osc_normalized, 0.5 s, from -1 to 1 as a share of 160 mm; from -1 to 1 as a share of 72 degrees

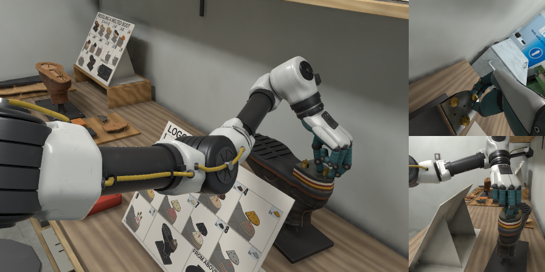R 464 -638 237, 0 0 -100, -49 -87 0, 11, tips 15 34 125, 24 59 126, 7 59 125, -10 40 66, -21 40 59. Base. Camera -267 -396 658, 90 4 -44, 7 -100 4

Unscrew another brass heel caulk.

[-0.003, -0.002, 0.004, -0.003, -0.002, 0.520, 1.00, 0.000, 0.030, -0.016, 0.002, -0.014, -0.009, -0.001, -0.019, -0.012, 0.001, -0.005, -0.023, 0.002, 0.001, -0.023, 0.000, 0.000, 0.000]
